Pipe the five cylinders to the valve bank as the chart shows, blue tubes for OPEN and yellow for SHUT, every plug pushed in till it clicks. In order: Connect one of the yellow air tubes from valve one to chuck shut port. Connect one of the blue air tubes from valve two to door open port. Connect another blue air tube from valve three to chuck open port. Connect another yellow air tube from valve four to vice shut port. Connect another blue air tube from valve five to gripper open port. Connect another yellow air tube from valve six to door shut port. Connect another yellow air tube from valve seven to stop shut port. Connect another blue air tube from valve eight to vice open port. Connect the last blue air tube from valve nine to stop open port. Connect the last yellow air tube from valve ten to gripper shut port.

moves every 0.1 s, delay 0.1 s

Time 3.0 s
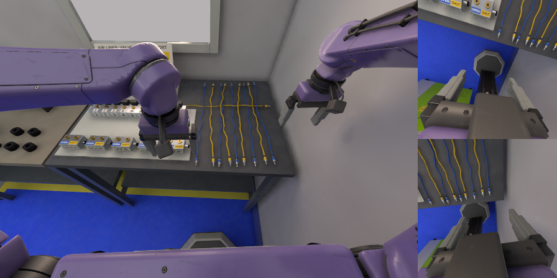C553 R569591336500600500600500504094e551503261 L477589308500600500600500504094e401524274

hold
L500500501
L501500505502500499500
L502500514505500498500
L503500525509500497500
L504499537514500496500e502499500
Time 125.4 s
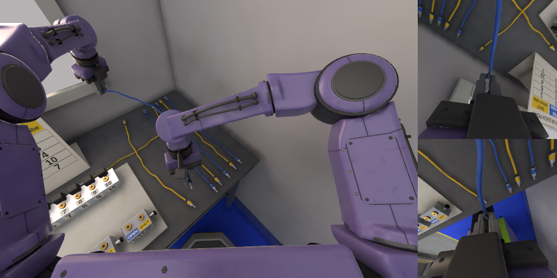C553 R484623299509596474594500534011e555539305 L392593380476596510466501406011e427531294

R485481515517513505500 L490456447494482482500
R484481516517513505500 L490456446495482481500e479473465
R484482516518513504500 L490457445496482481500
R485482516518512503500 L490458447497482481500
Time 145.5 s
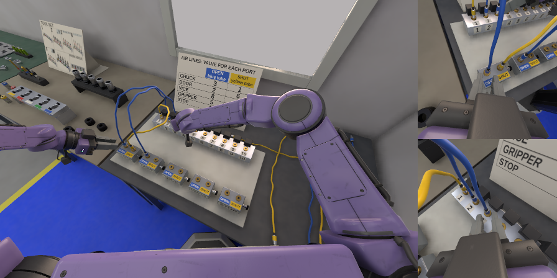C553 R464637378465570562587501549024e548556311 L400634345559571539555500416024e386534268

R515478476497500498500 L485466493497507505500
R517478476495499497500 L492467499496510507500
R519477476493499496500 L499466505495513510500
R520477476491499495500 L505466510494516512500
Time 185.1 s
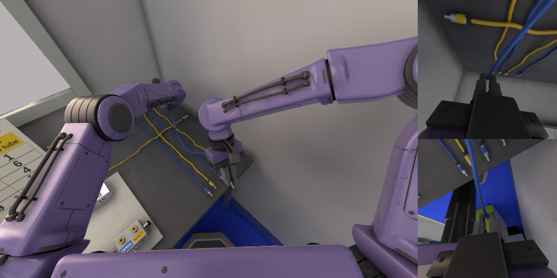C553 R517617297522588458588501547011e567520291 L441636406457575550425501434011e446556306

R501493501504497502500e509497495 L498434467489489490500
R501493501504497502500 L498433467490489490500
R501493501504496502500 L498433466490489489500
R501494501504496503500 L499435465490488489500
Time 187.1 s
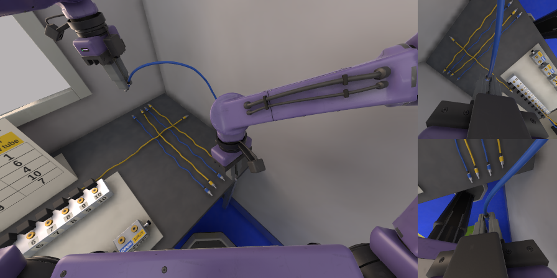C553 R518608299513598484577500564011e579514281 L440566349510599499483500401011e413513268

hold
hold
hold
hold
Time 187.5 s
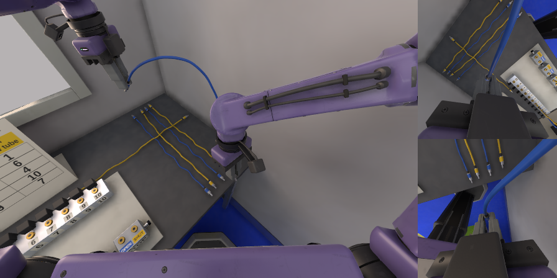C553 R518608299513598484577500564011e579514281 L440566349510599499483500401011e413513268

hold
hold
hold
hold
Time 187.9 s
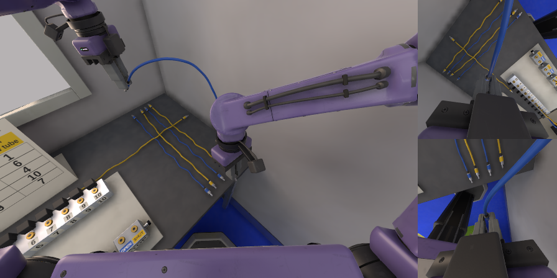C553 R518608299513598484577500564011e579514281 L440566349510599499483500401011e413513268

hold
B500500501
B500500506
B500500513
B500500522
B500500529
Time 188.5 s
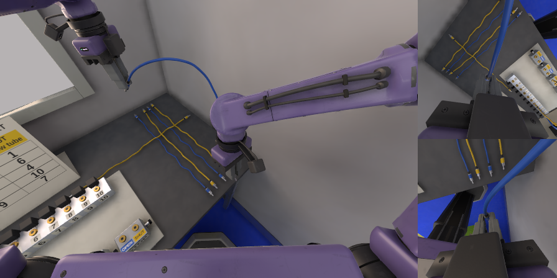C553 R518608299513598484577500564011e579514280 L440566349510599499483500401011e413512269

L498500499 B499500537
B499500543
B499500550
B499500556
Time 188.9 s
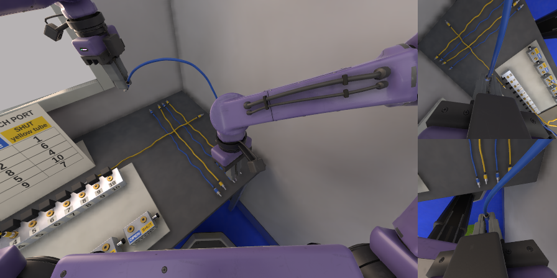C553 R518608299513598484577500564011e580514280 L440566349510599499483500401011e414512270

R499500500 B499500562
B499500568
L499500499500499500500 B499500573
B499500577
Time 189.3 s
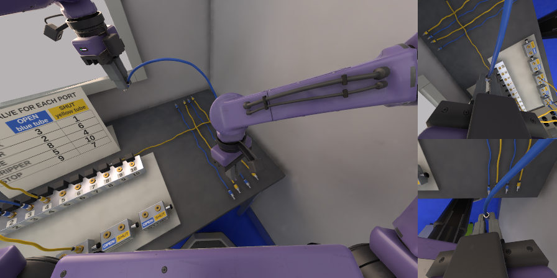C553 R518608299513598484577500564011e581514279 L440566349510599498483500401011e414512270

B499500580
B499500583
B499500586
B499500588
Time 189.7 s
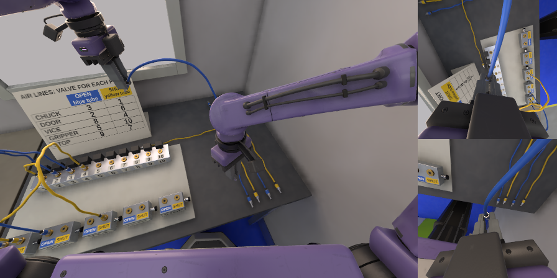C553 R518608299513598484577500564011e581514279 L440566348510599499484500401011e415512270

B499500589
B499500590
B499500590
B499500589
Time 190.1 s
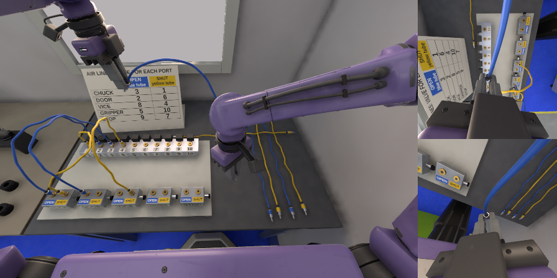C553 R518608299513598484577500564011e581514278 L440566348510599499484500401011e415512271

B499500586
B498500584
B498500581
L500499499 B499500578
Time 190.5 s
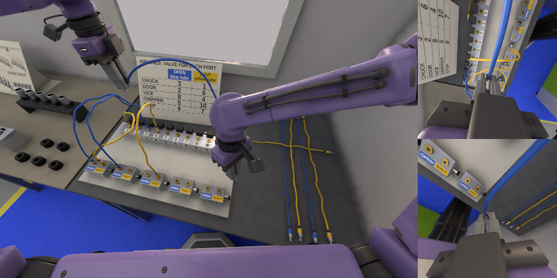C553 R518608299513598484577500564011e579514281 L440566348510599499484500401011e413512268

B499500574
B499500569
B499500564
L501500500 B500500558
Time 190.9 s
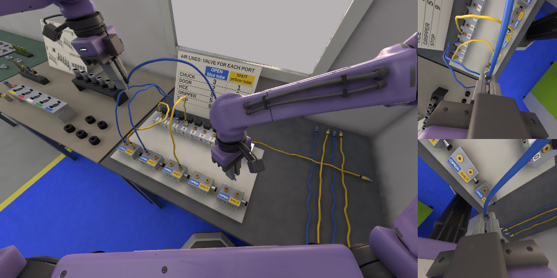C553 R518608299513598484577500564011e581514279 L439566348510599499484500401011e414512270

B499500551
B499500544
B499500538
L502499500 B500500531
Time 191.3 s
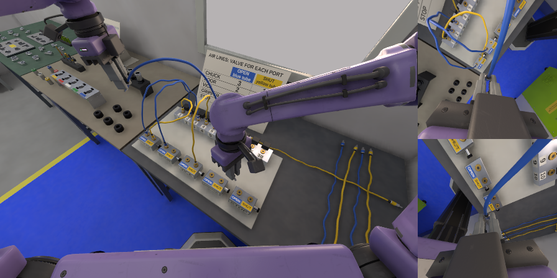C553 R518608299513598484577500564011e580514280 L440566349510599499484500401011e414512269

B500500523
R501500500 B500500515
R502500500 L502500501500501500500 B500500508
B493500502
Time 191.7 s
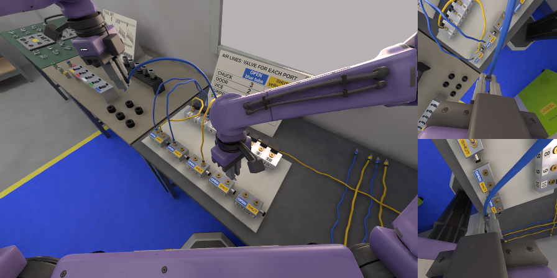C553 R518608299513598484577500564011e579514281 L440566349510599499484500401011e414512268

B480500500
B466500500
B460500500
L500496492 B465500500
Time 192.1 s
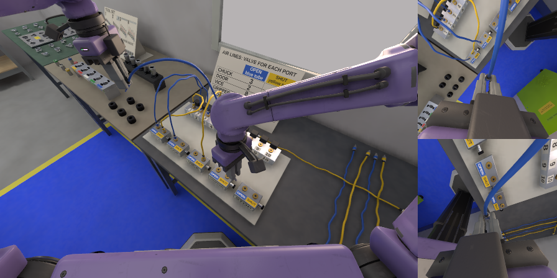C553 R518608299513598483577501564011e579514282 L440567349510599498483500401011e413512269

B479500500
hold
hold
hold
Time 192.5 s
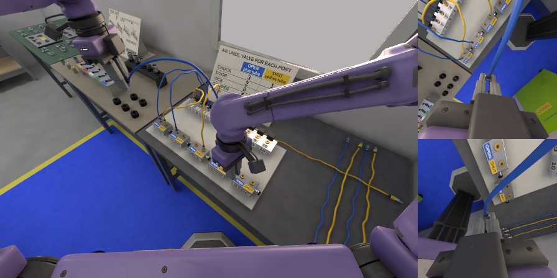C553 R518608300513598485577500564011e579514282 L440566349510599499483501401011e413513269

hold
hold
hold
hold
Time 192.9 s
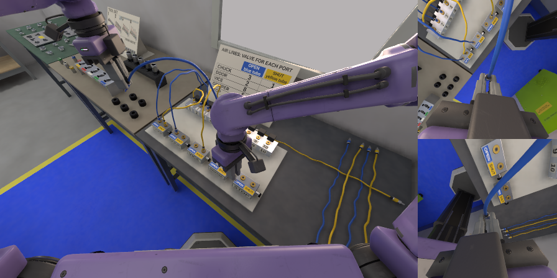C553 R518608300513598484577500564011e579514282 L440566349510599499483501401011e413513269

hold
hold
hold
hold
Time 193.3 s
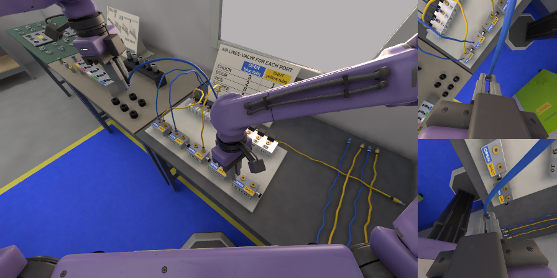C553 R518608299513598484577500564011e579514280 L440566349510599498483500401011e413512268

hold
hold
hold
hold
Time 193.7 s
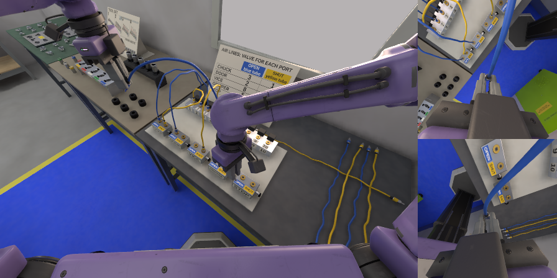C553 R518608299513598484577500564011e579514281 L440566349510599499483500401011e413513268

hold
R501501511503501502500 L509507495500497497500
R501503525507502505500 L519515492499493494500
R502505545512503509500 L534527486499488490500
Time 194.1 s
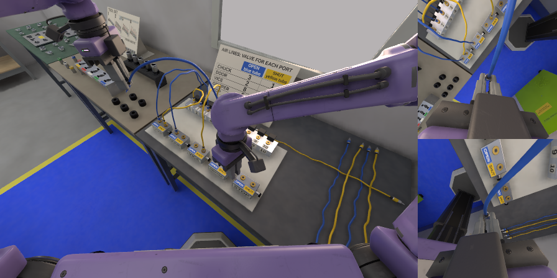C553 R518608301512598485577500564011e580514281 L441567348512599499484501401011e413512268

R503507559516504512500e519511506 L545536483499485487500
R503508569518505514500e522514508 L552541480500482484500
R503509572520505515500e520516509 L556543479500481483500
R502509573521505515500e516515509 L556543479501480482500
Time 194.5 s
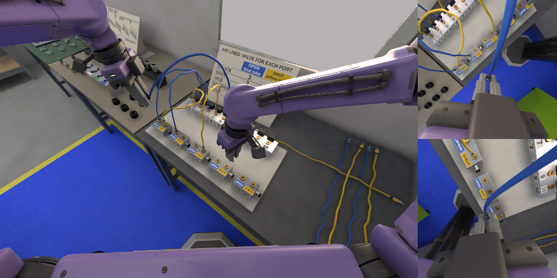C553 R519611319499600501580500560011e584517283 L455578343525597501501501400011e412512265

R502509574522505515500e513515510 L555543479502480482500
R502508575522505514500e509515511 L554542479503480482500
R503507576522506514500e506515513 L554541479504481483500
R503506576522506514500e502515514 L553541479505481483500
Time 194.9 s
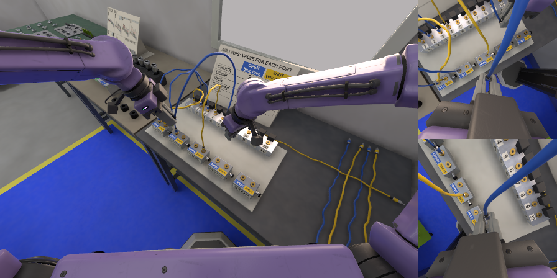C553 R519614343484596524583501556011e589522287 L473592337542590511524501403011e411511264

R504506575522506513500e498514515 L552541480506481484500
R505504574523505513500 L552542480507480484500
R504503573523505512500 L551541481508481484500
R503507568521504511500e479510518 L548541485507483486500
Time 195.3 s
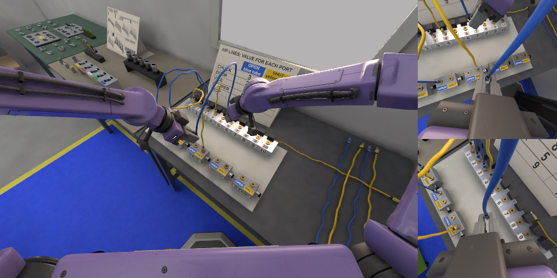C553 R520616367473584546587500550011e589527292 L490606331553580527544501410011e414511266

R500514561517504509500e476515522 L543541490507486488500
R495524548511502506500e478523525 L537543499505490492500
R492532537507501504500e482529526 L531544506
R491535524e490533523 L521542509
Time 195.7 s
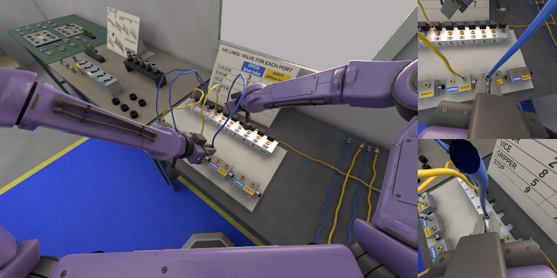C553 R519621386467572561588500547011e582532298 L504619328557571540557501418011e424515278

R494535514e499533519 L513537506
R496529506e504528513 L506530503
R498523502e506523509 L502523501
R499514500e505515505 L501514500
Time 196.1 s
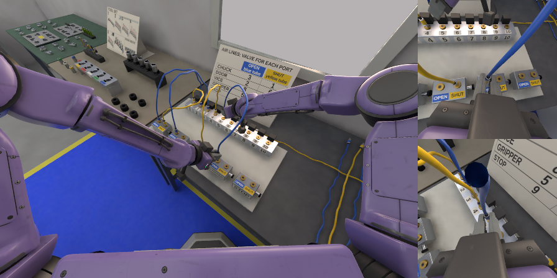C553 R517632391467570563588500547011e579542305 L508631330557571541558501419011e430524289

Re503509503
hold
R500500500
hold
hold
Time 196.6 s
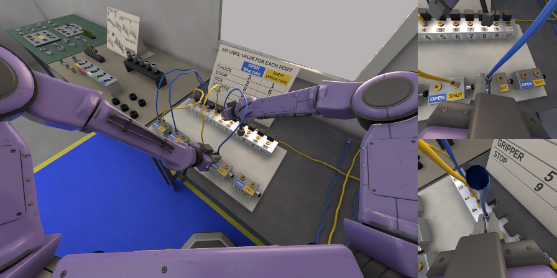C553 R517635391466570563588500547011e581546306 L509634330557571542558501419011e431526292

R501503501 L500504501
R502507501 L500508501
R503510502 L500512501
R502511502 L500513501
R501509501 L500511501500499500500
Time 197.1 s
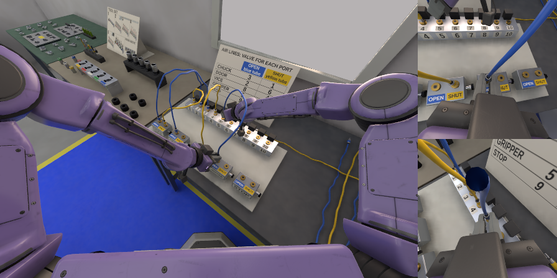C553 R518637392466570563588500547011e581547307 L509636331557571541558501418011e431528293

R500508500 L500508500
hold
hold
R501503500
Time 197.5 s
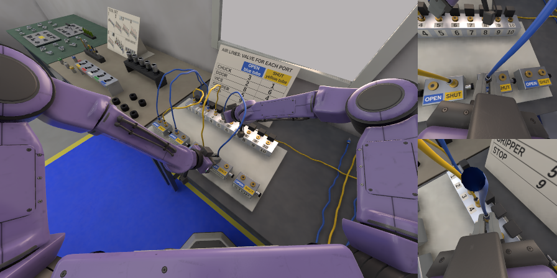C553 R518639392466570563588500547011e582550308 L509638331557570542559501419011e432530295

hold
hold
R501506500 L500506501
R501510500 L500510501
R501514500 L500514501
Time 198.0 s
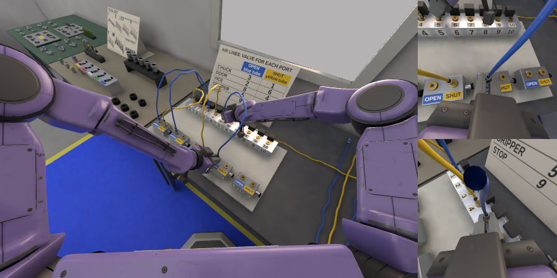C553 R518639392466570563588500547011e582550308 L509639331557570542559501419011e432530295

R502515501 L500514501
R502514501 L500514501
hold
hold
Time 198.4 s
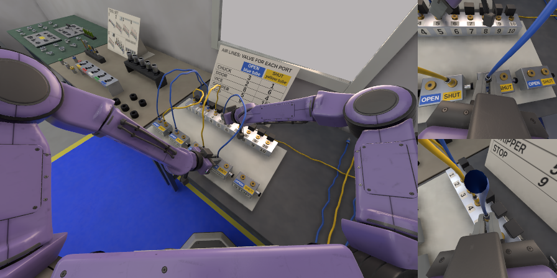C553 R518641393466569564588500547011e584554309 L509641332558569543559501419011e432533298

L500509501
R501507501 L500507501
R501504501 L500504501
R501502501 L500502501
R501499500 L500500501
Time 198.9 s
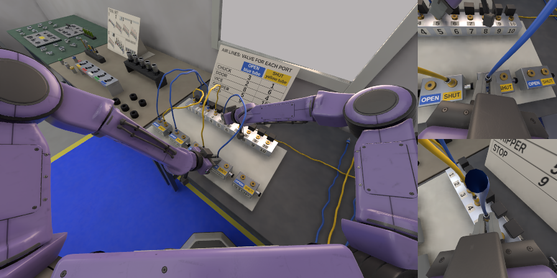C553 R518641393466569564588500547011e583554309 L509641332558569543559501419011e432533298

L500499501
hold
hold
hold
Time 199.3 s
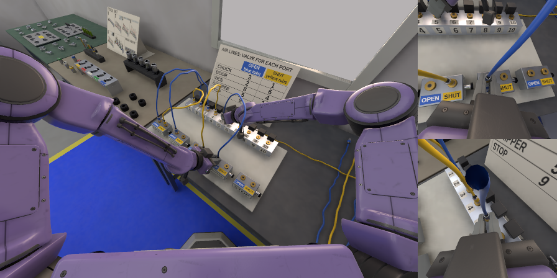C553 R518641392466570563588501547011e582552308 L509640331557571542558500419011e432532296

R501499500500500499514 L500499501500500500514
R501499500500500499508 L500499501500500500509
hold
R505499503500501500500
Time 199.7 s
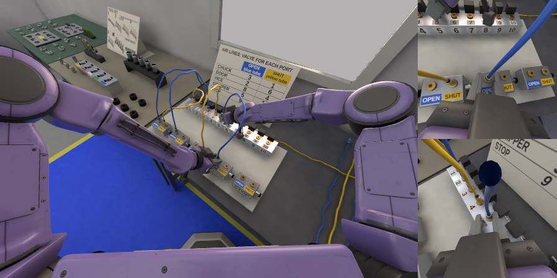C553 R517641392466570562588500548022e582552308 L509640331557571541558500419025e432532296

hold
L501500500500500500505
hold
hold
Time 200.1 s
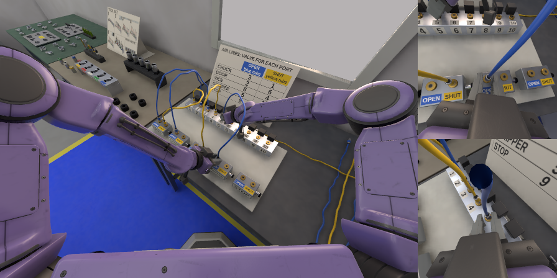C553 R518641392466570562588501547019e582551308 L509640331557571542558500419020e432532296

R505499497 L500499499
R509496490499501499500 L498496497
R515491478 L493490495
R520485464497501499500 L488483492
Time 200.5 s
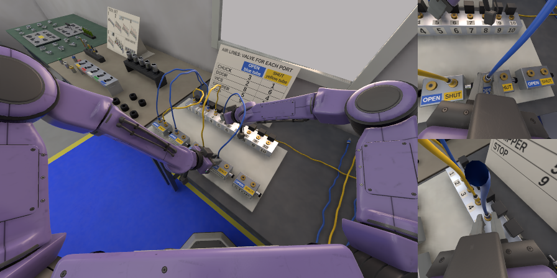C553 R519640391466571562588500547019e583551307 L508640331557571541558500419020e432531295

R523481454497500498505 L484477490500501500505
R526480449497500498500 L483473490500502501500
R526480447496500498500 L483471492499503502500
R526481447496500498500 L483469495498505503500
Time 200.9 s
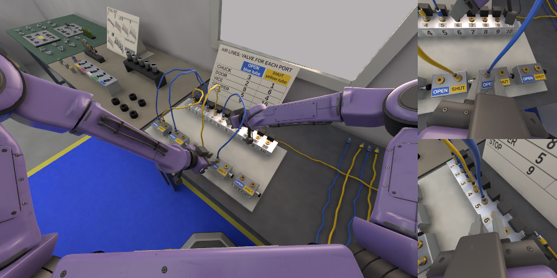C553 R526635379468573561589500547024e593544300 L504634328557571541558500418025e426526290

R526481447496500498500 L484468499497506504500
R525482447496500498500e527476459 L483467503497508505500
R524481447496500498500 L482466507496510507500
R523481447495500498500 L481465511496512508500
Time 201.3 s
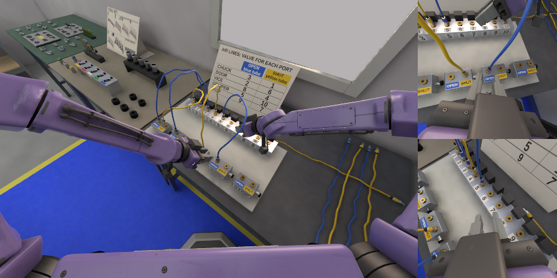C553 R535629362470575558589500546024e605537288 L498623327557574536553501415025e420518281

R519482448494500497500 L481464513495513509500
R514485450492499496500 L481464515496513510500
R507488453489499494500 L481464515496514510500
R499491457486499492500 L480464516496514511500
